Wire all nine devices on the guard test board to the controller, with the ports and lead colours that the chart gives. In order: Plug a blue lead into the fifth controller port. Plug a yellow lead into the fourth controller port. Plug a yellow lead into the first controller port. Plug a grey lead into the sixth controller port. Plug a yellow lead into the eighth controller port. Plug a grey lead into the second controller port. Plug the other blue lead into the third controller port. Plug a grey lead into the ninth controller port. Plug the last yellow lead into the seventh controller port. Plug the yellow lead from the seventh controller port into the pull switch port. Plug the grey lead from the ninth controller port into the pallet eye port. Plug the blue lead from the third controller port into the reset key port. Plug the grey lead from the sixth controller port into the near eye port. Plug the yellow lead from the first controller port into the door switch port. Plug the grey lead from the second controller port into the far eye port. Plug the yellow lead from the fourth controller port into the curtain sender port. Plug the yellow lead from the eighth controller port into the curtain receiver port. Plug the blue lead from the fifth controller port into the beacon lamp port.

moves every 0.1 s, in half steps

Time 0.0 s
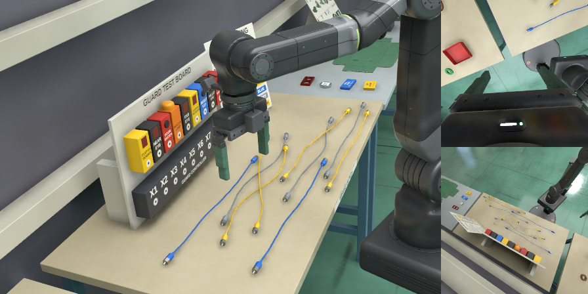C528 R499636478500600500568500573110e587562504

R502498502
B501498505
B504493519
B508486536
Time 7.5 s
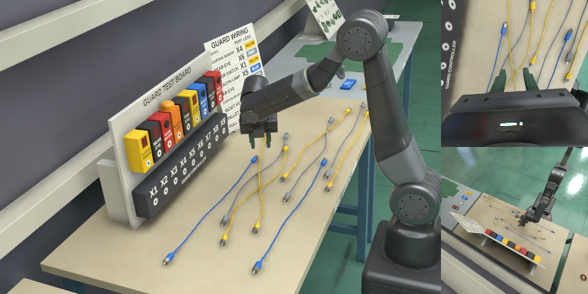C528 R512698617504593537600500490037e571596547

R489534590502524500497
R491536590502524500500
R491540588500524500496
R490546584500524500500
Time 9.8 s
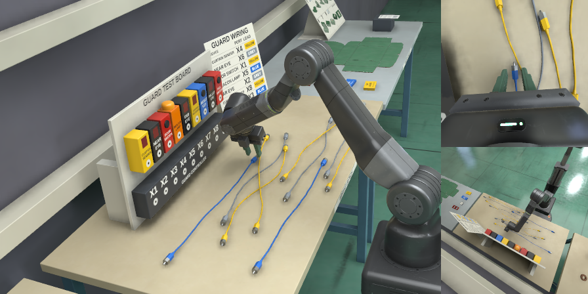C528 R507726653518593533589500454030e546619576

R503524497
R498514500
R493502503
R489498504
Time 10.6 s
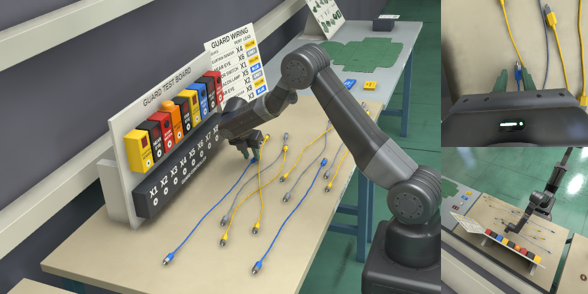C528 R505729654518593533589500454030e544622577

hold
hold
R500496498500500500470
hold
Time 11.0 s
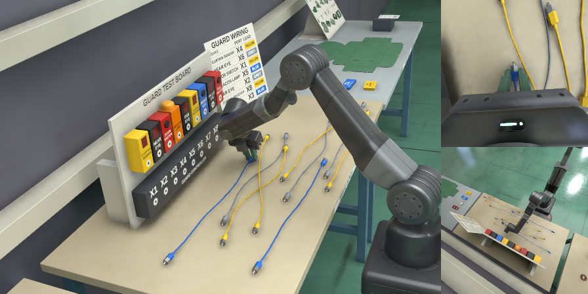C528 R505730654518593533589499454016e543622577

hold
hold
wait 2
R502482498500498502500
R500464498500494502500
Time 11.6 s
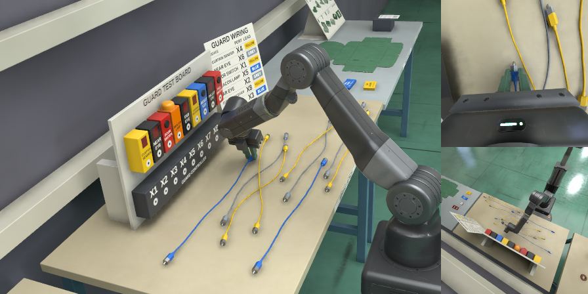C528 R505728654517593533589500455016e544622577

R499456496502484500500
R496458491502474500500
R491460484500468500500
R488462479500464500500
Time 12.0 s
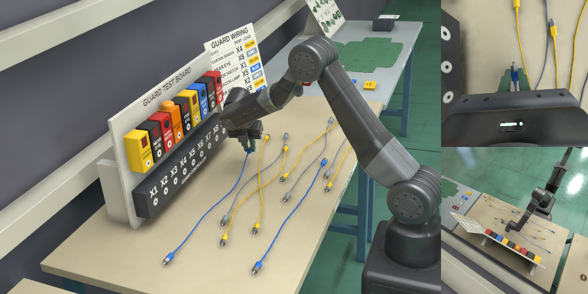C528 R504719652510593536597500474016e549616573

R485464474500464500500
R486468470500464500500
R483470468500464500500
R481472465500464500500
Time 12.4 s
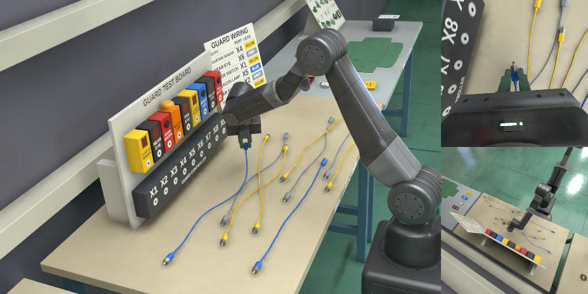C528 R500712645499593538600500502016e553610567

R479476465500464500500
R479480465498466500500
R477482464498466500500
R478484462500464500500
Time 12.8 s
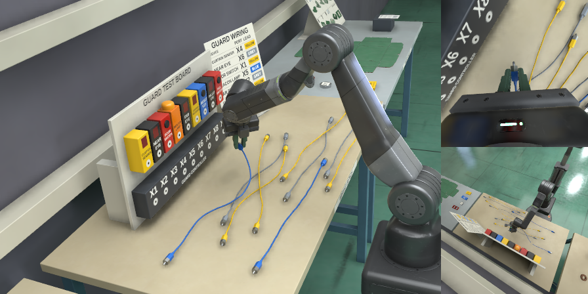C528 R495709639491593536597500525016e556606562

R476488460500464500500
R474490461500464500500
R469492463500464502500
R469494465500464502500
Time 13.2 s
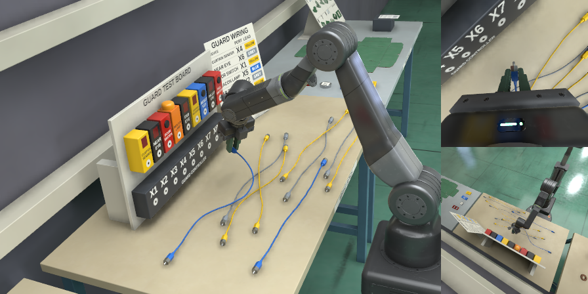C528 R489707630481593532586500551016e558604558

R468498466500464500500
R464500468500464500500
R463502472500464500500
R462504475500464500500
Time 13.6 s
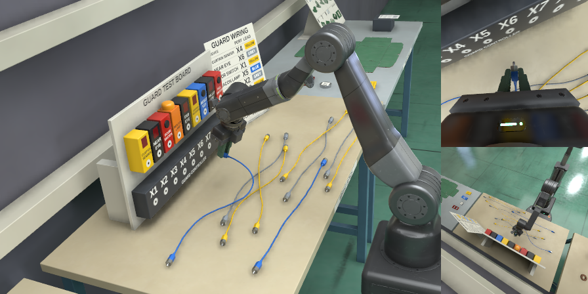C528 R480707623472593525566500575016e556604556

R462508479500464500500
R458512485500466502500
R458516495498470502500
R460518504500474500500
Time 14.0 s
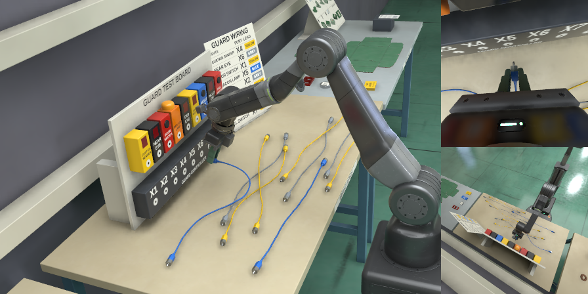C528 R471710621467593517546500589016e552608558

R470518508500486500500
R480512506
R489504504
hold
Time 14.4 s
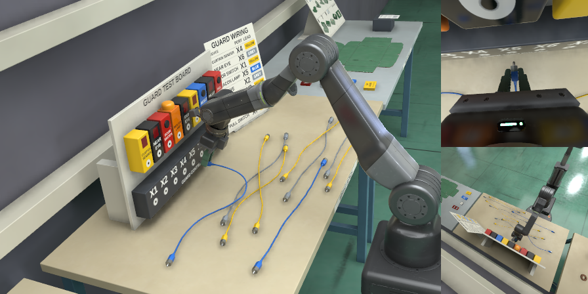C528 R467713622466593516542500591016e547611561

R500500500
R502498500500498500500
hold
hold
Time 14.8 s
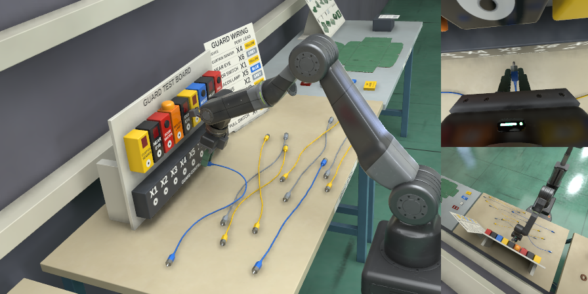C528 R467713622466593515542500591016e547611561

R489498502
R478500506
R476500507
R482500506
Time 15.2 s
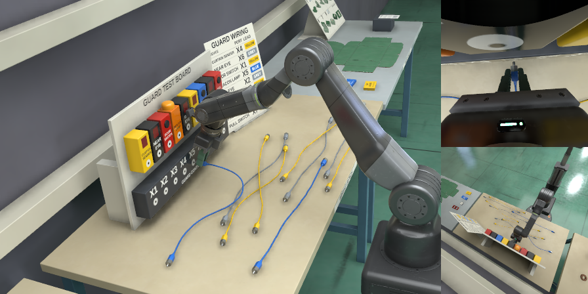C528 R462713624466593515542500591016e545614562

R487498505
R486498507
R484498509
R481498510
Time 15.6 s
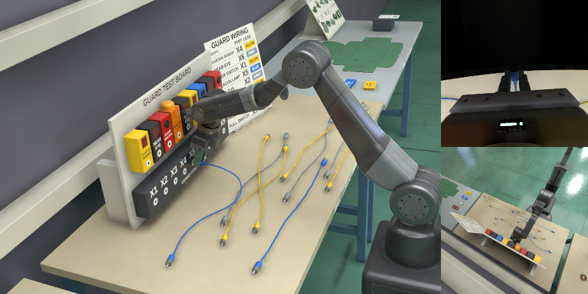C528 R460713624467593514542501591016e543616563

hold
hold
R498498502
R505498497
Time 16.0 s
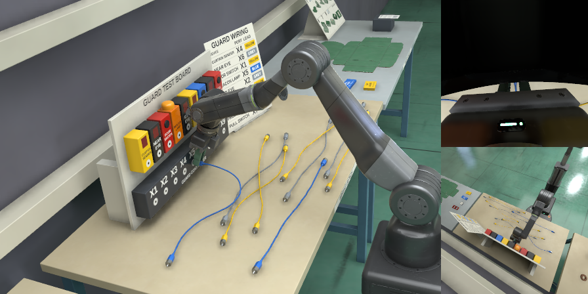C528 R460713625467593515542500591016e542616563

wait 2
R505498497
hold
R502498498
hold
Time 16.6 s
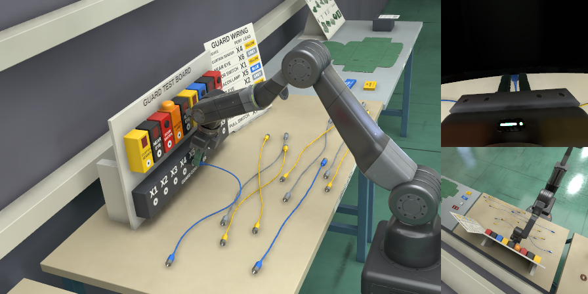C528 R460713625466593515542500591016e543615563

hold
hold
R502498498
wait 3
R502498498500500500513
hold
hold
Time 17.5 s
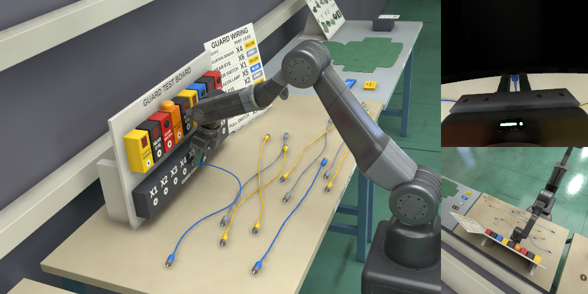C528 R460713624466593515542500591027e543615563

hold
hold
R509490496
R523478489500502498500
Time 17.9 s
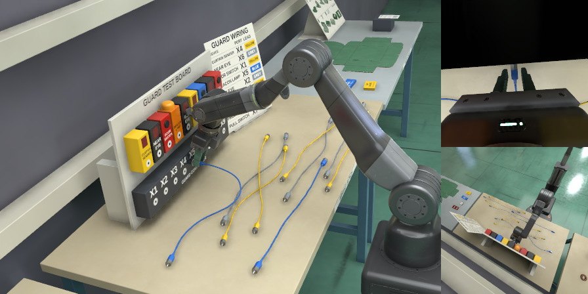C528 R461713624466593515542500591029e544615562

R537464490500510500500
R546454496500520500500
R554454514500528500500
R560458536500532500500
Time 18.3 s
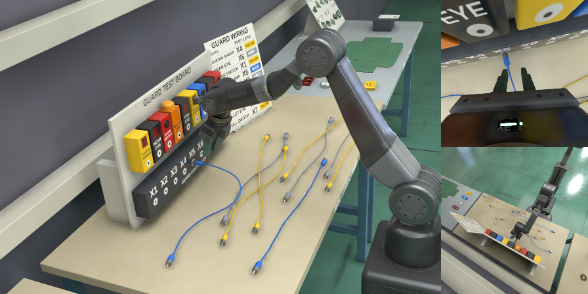C528 R472703625469593521556500583029e552608559

R562462554500534500500
R562468563500536500500
R559472566500536500500
R559476568500536498500
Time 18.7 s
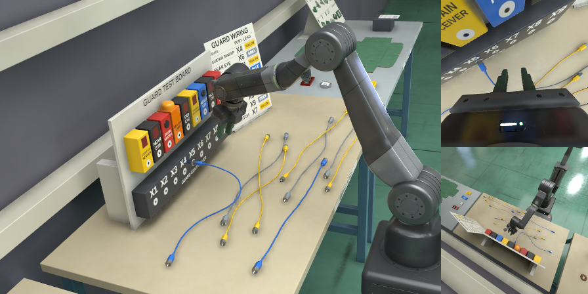C528 R485696640476593528576501564029e558605561

R558482570500538498500
R556488574502536500500
R554494573502536500500
R553496575500536500500
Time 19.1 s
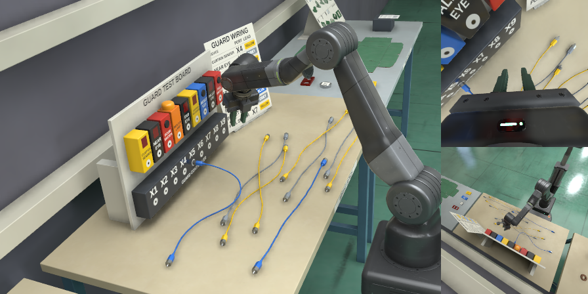C528 R495694654483593533590500544029e559607568

R553504575500536500500
R551510575502536500500
R550516572502536498500
R548524572500536498500
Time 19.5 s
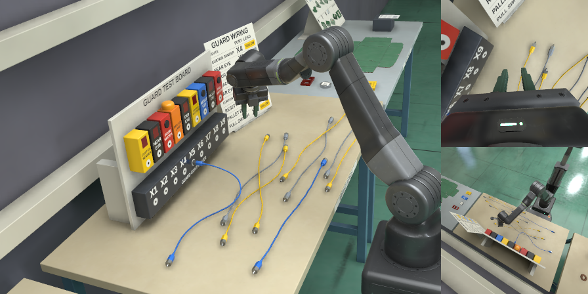C528 R508697673495593537599500514029e559612577

R546532569500536500500
R545538567502536500500
R542546560502536500500
R538556553502536500500
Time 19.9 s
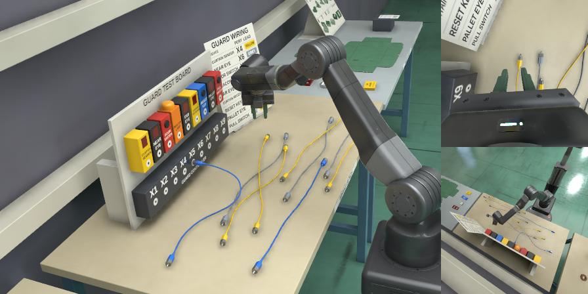C528 R517707688505593536599500486029e556621588

R530562541502534498500
R519562525500528500500
R510550510500520500500
R506534501
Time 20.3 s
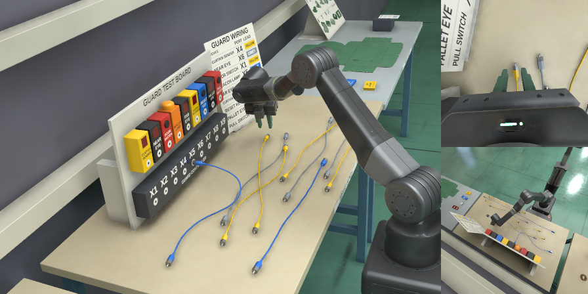C528 R521720693512593535595500468029e553630596

R500520498
R500508498502500500500
hold
hold
hold
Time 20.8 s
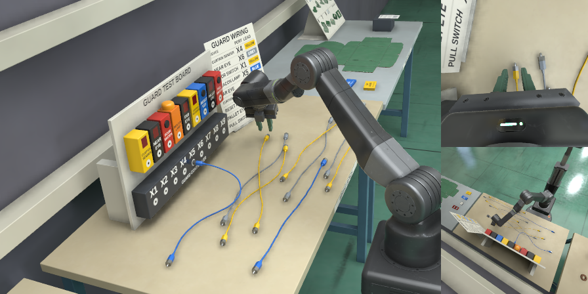C528 R521722693512593536595500468029e553631597

R501500496
R501510494
R502518492
R502526492
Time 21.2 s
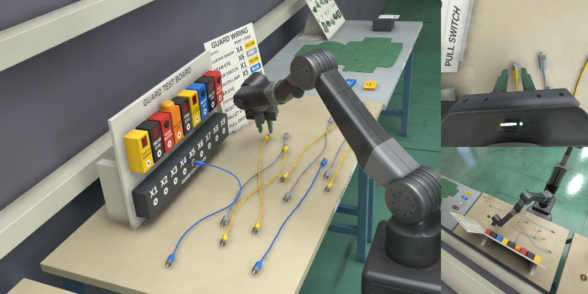C528 R521724693512593536595500468029e552632597

R503528495
R503522497
R500516498
R500508498
